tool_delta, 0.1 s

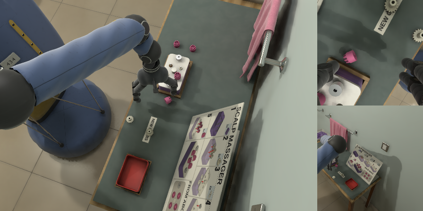R -70 1043 470, 1 99 -12, -99 0 -10, 120, tips 0 -72 176, 15 70 178, -15 70 178. Camera 1114, -5 93 37, 100 5 0

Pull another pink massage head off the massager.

R501501502499486500501t500500500i500500501m500500501
